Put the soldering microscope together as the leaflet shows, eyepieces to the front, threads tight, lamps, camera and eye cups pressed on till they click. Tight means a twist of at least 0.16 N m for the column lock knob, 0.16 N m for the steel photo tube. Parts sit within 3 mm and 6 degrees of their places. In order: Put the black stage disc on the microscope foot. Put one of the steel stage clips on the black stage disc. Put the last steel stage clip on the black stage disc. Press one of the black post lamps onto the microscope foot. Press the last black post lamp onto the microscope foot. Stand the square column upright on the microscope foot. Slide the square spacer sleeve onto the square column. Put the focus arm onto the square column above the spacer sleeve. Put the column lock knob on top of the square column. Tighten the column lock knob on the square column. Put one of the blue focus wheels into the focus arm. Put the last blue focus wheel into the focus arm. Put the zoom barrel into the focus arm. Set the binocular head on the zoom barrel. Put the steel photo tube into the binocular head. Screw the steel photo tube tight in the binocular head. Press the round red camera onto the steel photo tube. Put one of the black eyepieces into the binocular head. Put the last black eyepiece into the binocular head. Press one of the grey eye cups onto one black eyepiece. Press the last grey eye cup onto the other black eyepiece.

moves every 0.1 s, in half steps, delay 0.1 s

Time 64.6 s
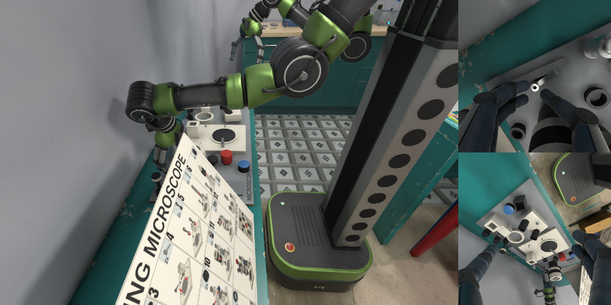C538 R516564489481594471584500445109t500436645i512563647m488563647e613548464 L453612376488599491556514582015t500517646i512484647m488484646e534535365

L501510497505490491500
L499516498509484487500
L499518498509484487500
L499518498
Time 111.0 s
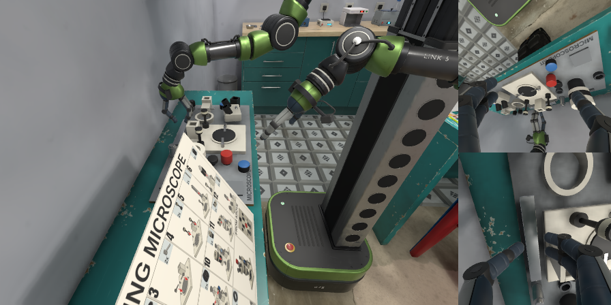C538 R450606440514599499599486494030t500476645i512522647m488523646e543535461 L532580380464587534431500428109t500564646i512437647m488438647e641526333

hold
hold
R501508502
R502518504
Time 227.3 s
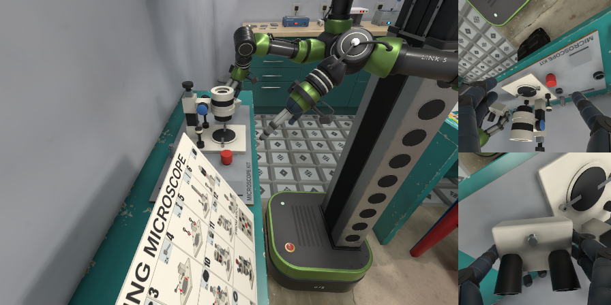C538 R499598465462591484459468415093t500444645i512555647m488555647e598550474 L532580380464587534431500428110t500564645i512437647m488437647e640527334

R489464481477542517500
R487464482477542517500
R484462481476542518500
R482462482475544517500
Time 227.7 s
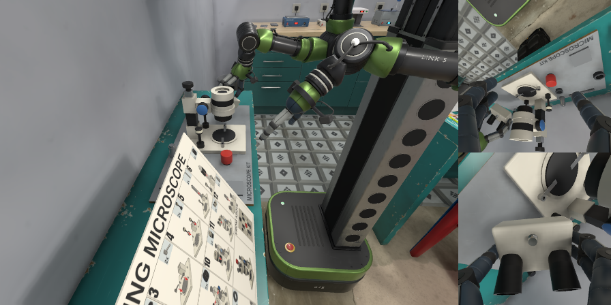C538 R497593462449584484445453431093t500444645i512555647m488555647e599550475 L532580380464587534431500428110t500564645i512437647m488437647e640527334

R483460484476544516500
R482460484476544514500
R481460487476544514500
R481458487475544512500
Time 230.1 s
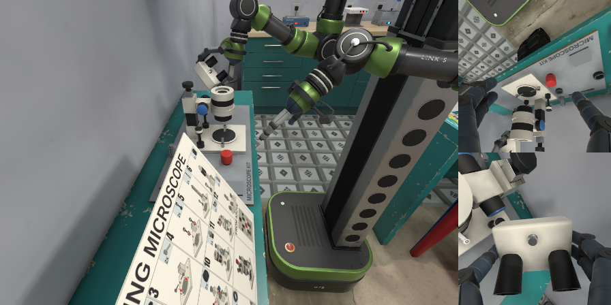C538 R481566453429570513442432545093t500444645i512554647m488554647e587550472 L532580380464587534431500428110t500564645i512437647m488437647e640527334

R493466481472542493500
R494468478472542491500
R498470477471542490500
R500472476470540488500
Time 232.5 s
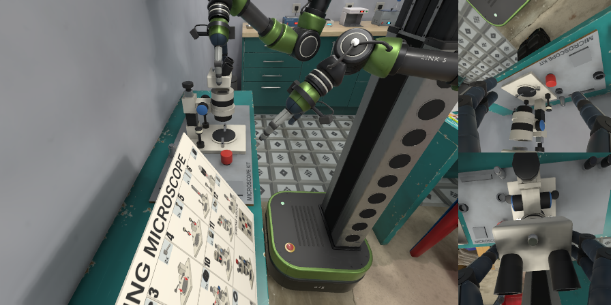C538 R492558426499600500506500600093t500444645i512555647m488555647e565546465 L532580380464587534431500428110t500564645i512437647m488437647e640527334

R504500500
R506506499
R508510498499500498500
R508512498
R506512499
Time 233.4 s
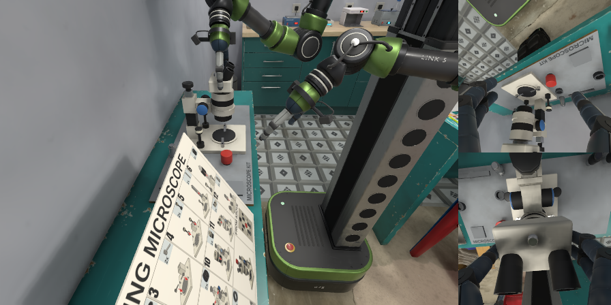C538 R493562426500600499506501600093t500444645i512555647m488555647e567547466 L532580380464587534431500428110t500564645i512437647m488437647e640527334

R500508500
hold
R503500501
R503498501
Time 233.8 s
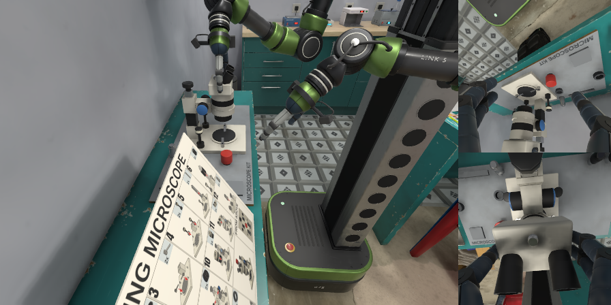C538 R492564426500600499506501600093t500444645i512555647m488555647e567547466 L532580380464587534431500428110t500564645i512437647m488437647e640527334

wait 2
R503500501t500520500i500484500m500484500 Lt500491501i500508500m500508500
Rt500499500i500500501m500500501 Lt500487501i500511500m500511500
Rt500499500i500501500m500501500 Lt500488500i500511500m500511500
Rt500498500i500502500m500502500 Lt500490500i500511500m500511500
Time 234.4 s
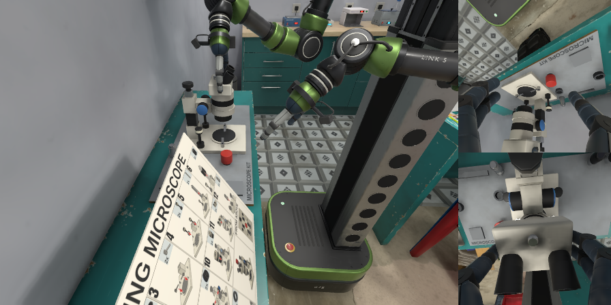C538 R492564426500600500506500600095t500444645i512556646m488556647e568547466 L532580380464587534431500428096t500557646i512444647m488443647e640527334

Rt500497500i500503500m500503500 Lt500490500i500511500m500511500
Rt500492500i500507500m500508500 Lt500489500i500511500m500511500
Rt500491500i500507500m500508500 Lt500489500i500512500m500512500
Rt500494500m500505500 Lt500489500i500512500m500512500
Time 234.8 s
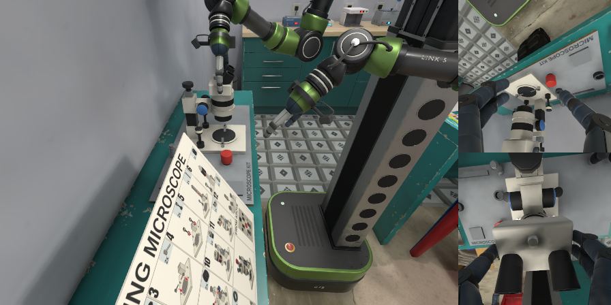C538 R492565426500600499506501600104t500439645i512560647m488560647e568547466 L532580380464587534431500428070t500544646i512457647m488456647e640527334

Lt500488500i500512500m500512500
Rt500501501 Lt500496499i500503499m500503499
Lt500486496i500511498m500511498
Rt500501500 Lt500497499i500502499m500502499
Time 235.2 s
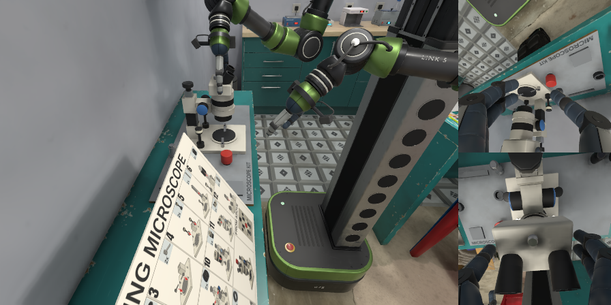C538 R492565426500600499506501600115t500433645i512565647m488565647e568547466 L532580380464587534431500428045t500531646i512469647m488469647e640527334

Lt500487497i500510498m500510498
Lt500503502i500500501m500500501
Lt500494499i500506500m500506500
Lt500506502i500497501m500497501
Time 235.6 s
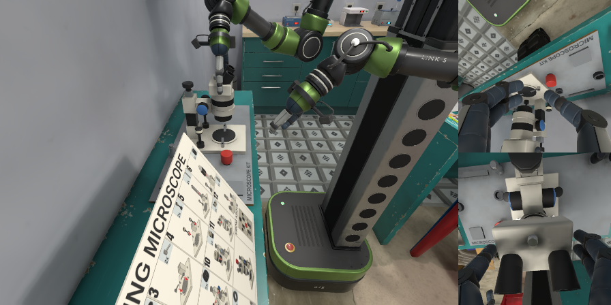C538 R492565426500600499506501600114t500434645i512565647m488565647e568547466 L532580380464587534431500428031t500524644i512475646m488475646e640527334

R503494501 Lm500498501
R502484499
R502470499
R502456499501498502500
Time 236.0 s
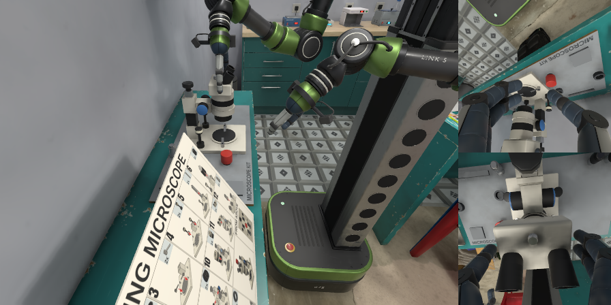C538 R492563426500600499506501600114t500434645i512565647m488565647e567547466 L532580380464587534431500428037t500528645i512474646m488474647e640527334

R504450498500490509500 L495500503
R505454496497480517500 L485502505498502501500
R507462497494472525500 L463506511496504500500
R511468495494466529500 L436514519490508498500
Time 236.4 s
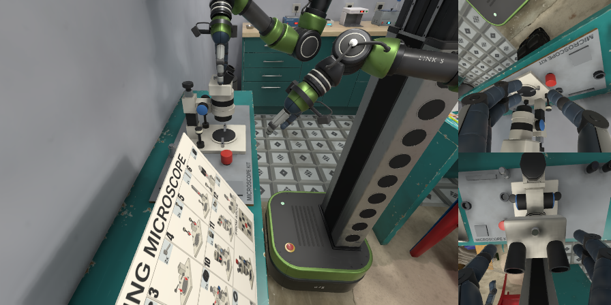C538 R493556425495600498500501600114t500434645i512565647m488565647e565546465 L530581381464587534431499428037t500528646i512473646m488474647e640527334

R513474496494464534500 L406520527485512496500
R516478497497462535500 L383524534481514493500
R519482498497462535500 L370524533480516494500
R520486499498462534500 L363522532479518492500
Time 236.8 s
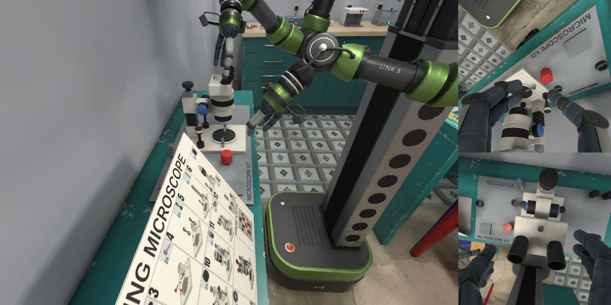C538 R494552424478597493480502598114t500434645i512565647m488565647e570547466 L516584385468590529426496433037t500528646i512473646m488474647e628538344

R522490500498462534500 L363518530480520490500
R523494502501462535500 L363516528480520490500
R523496507504462536500 L363514528481520489500
R522500509506464535500 L363512528481522487500
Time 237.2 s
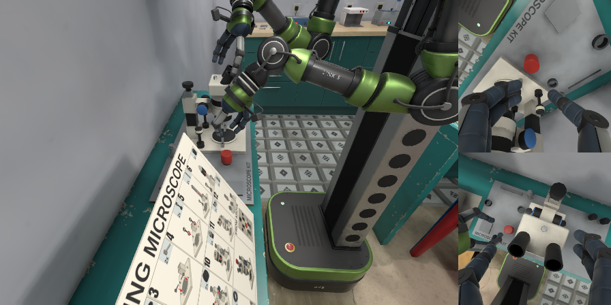C538 R497551424462591486460497592114t500434645i512565647m488565647e577549468 L494588389476595522419493442037t500528646i512473646m488474647e605548356

R522504514506464535500 L363514528481522487500
R521506517508464536500 L361516529480522485500
R519510517510464535500 L363522530482524484500
R518512520513464536500 L371526532482524486500
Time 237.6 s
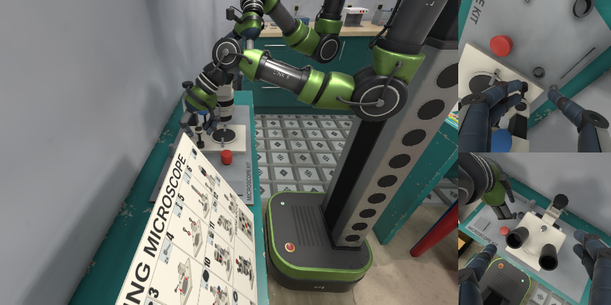C538 R499551426448583481444484582114t500434645i512565647m488565647e586550471 L472591394486598514412494453037t500528646i512473646m488474647e580550365

R517514523515464535500 L387530532482522486500
R515514526516466534500 L406532531483520488500
R513516527518466533500 L428532530486518489500
R511516528518466533500 L449532527489516492500
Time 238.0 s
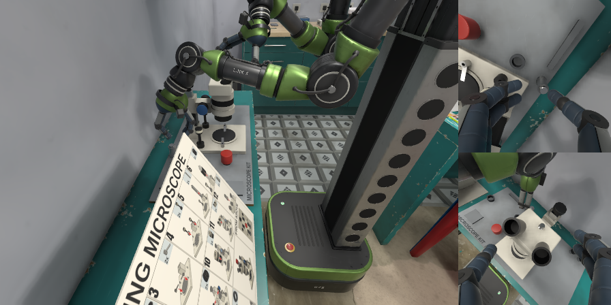C538 R501553430437574476434467568114t500434645i512565647m488565647e595550474 L454596398495600505407498464037t500528646i512473646m488474647e557546373

R510516526520464533500 L464528522493512494500
R508514527521464530500 L478522515494508496500
R509514529523464529500 L486514509496506497500
R507514530523466529500
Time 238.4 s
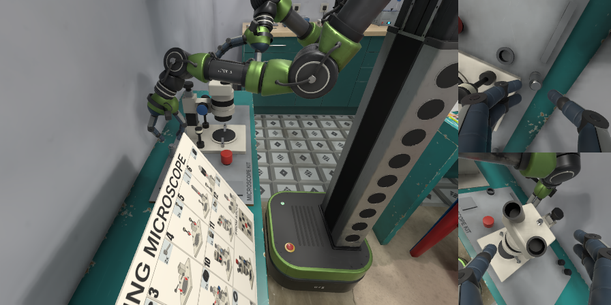C538 R502556434430565470430448550114t500434645i512565647m488565647e603550476 L449601402500600501404500470037t500528646i512473646m488474647e547542377

R507514530523464529500
R507514530525464528500
R506514531526464527500
R506514531525464526500
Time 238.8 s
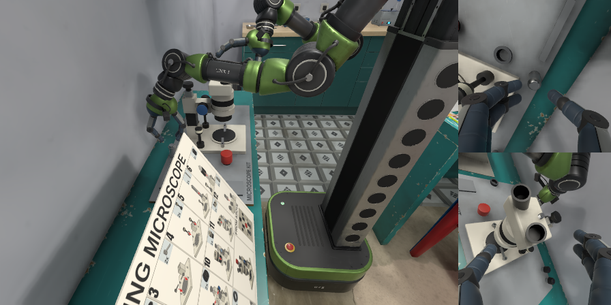C538 R503558439427558463432432529114t500434645i512565647m488565647e609549476 L448602402500600501404500472037t500528646i512473646m488474647e546541377

R507514530527464525500
R507514530526462523500
R509510523522468518500
R507506514515480513500
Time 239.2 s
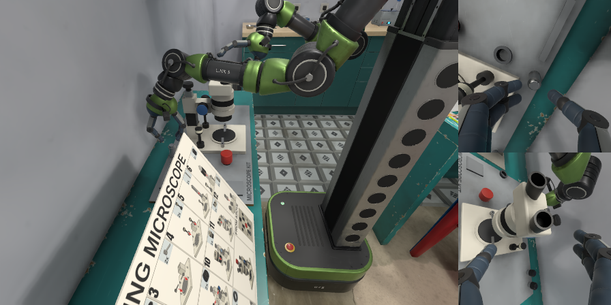C538 R504560443428554456439421505114t500434645i512565647m488565647e613548475 L448602402500600501404500472037t500528646i512473646m488474647e546541377

R505502506
hold
hold
hold
hold
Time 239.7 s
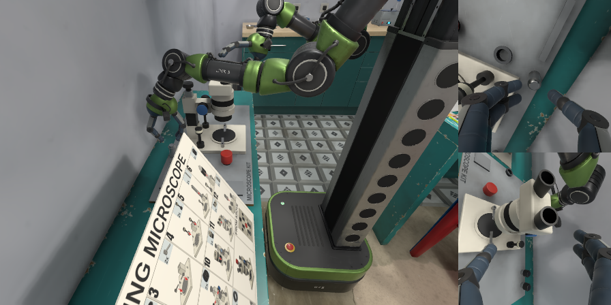C538 R504561445428553454442419497114t500434645i512565647m488565647e614548475 L448602402500600501404500472037t500528646i512473646m488474647e546541377

R504504509509488505500
R506508517517476512500
R509510524523466516500
R510510526526462518500
R509510529528462518500
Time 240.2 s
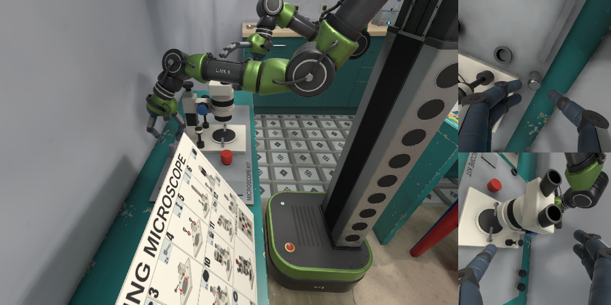C538 R505562447431553451446417486114t500434645i512565647m488565647e615548474 L448602402500600501404500472037t500528646i512473646m488474647e546541377

R510512531528462518500
R511512532529462515500
R511510532529460515500
R512508534529460515500
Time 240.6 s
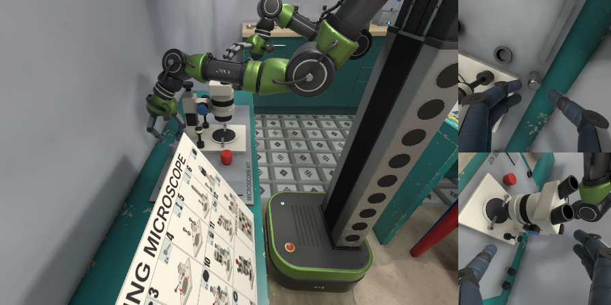C538 R506563451437554445460416463114t500434645i512565647m488565647e616548473 L448602402500600501404500472037t500528646i512473646m488474647e546541377

R512508534529460515500
R513506536531460514500
R514506538531460514500
R514504538530460512500
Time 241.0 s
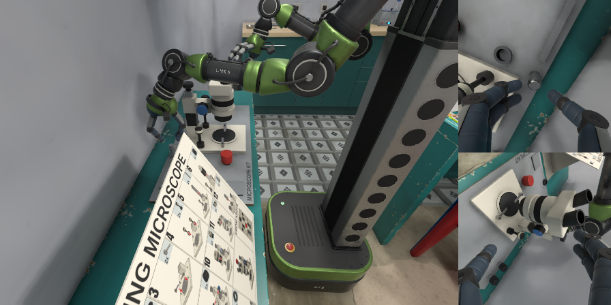C538 R508565457445559441477421443114t500434645i512565647m488565647e615548471 L448602402500600501404500472037t500528646i512473646m488474647e546541377

R512502539530460512500
R512500539530460512500
R512498539530460512500
R512498539532460511500
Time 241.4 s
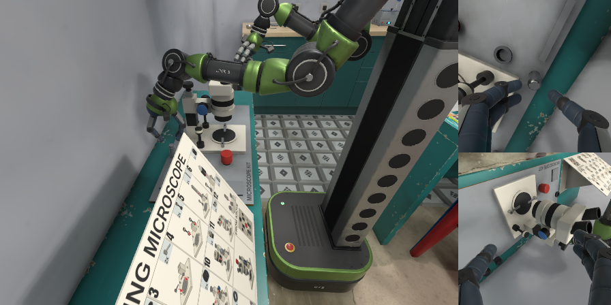C538 R510566463454565439497431428114t500434645i512565647m488565647e614548470 L448602402500600501404500472037t500528646i512473646m488474647e546541377

R512496539532460511500
R512496539532462511500
R512496539530462512500
R511496537529460510500
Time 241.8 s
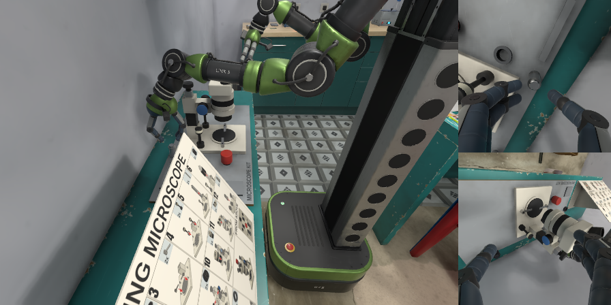C538 R511566469463573442518444419114t500434645i512565647m488565647e613548469 L448602402500600501404500472037t500528646i512473646m488474647e546541377

R511494537529460510500
R511494537531460510500
R511494537532460511500
R511494537530460512500
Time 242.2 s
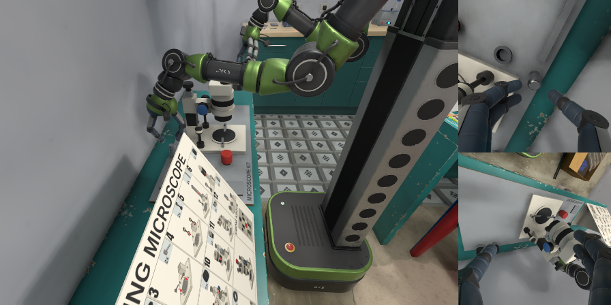C538 R513565475471580447539459417114t500434645i512565647m488565647e612548468 L448602402500600501404500472037t500528646i512473646m488474647e546541377

R512494534530460512500
R512496534530460512500
R511496532530460512500
R508498531529462510500
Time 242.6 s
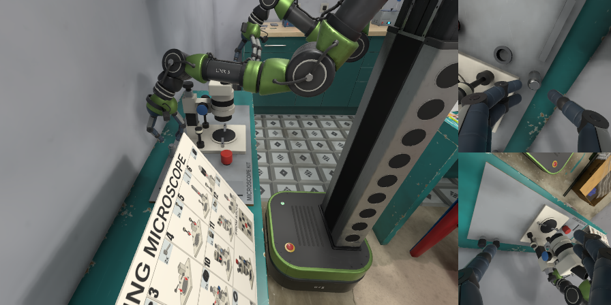C538 R515565481477586455559475423114t500434645i512565647m488565647e612548466 L448602402500600501404500472037t500528646i512473646m488474647e546541377

R507498530529464510500
R506500526527466509500
R506500522521470508500
R506500517519476507500
